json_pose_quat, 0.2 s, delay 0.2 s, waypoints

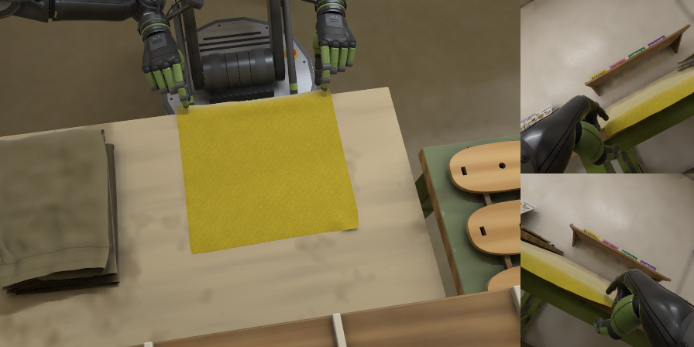R 369 -137 -3, 74 21 -63, 65 0 76, 32, tips 15 15 124, 15 78 125, 6 44 74, -10 40 66, -21 39 59. L 369 144 -3, 75 -20 -63, -65 0 -76, 31, tips 15 -15 124, 15 -79 125, 6 -43 74, -10 -40 66, -21 -39 59. Base. Camera 923 -66 931, -37 6 -93, 14 99 0
{"right": {"position": [0.369, -0.137, -0.003], "rotation": [0.226, 0.608, 0.669, 0.363], "gripper": 0.032, "thumb": [0.015, 0.015, 0.124], "index": [0.015, 0.078, 0.125], "middle": [0.006, 0.044, 0.074], "ring": [-0.010, 0.040, 0.066], "little": [-0.021, 0.039, 0.059]}, "left": {"position": [0.369, 0.144, -0.003], "rotation": [0.231, -0.610, 0.667, -0.360], "gripper": 0.031, "thumb": [0.015, -0.015, 0.124], "index": [0.015, -0.079, 0.125], "middle": [0.006, -0.043, 0.074], "ring": [-0.010, -0.040, 0.066], "little": [-0.021, -0.039, 0.059]}, "base": [0.000, 0.000, 0.000]}

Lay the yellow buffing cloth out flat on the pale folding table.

{"right": {"position": [0.375, -0.138, -0.002], "rotation": [0.222, 0.610, 0.670, 0.359], "gripper": 0.036, "thumb": [0.015, 0.012, 0.124], "index": [0.015, 0.081, 0.125], "middle": [0.006, 0.043, 0.074], "ring": [-0.010, 0.041, 0.066]}, "left": {"position": [0.375, 0.144, -0.002], "rotation": [0.226, -0.612, 0.669, -0.356], "gripper": 0.036, "thumb": [0.015, -0.012, 0.124], "index": [0.015, -0.082, 0.125], "ring": [-0.010, -0.040, 0.065]}}
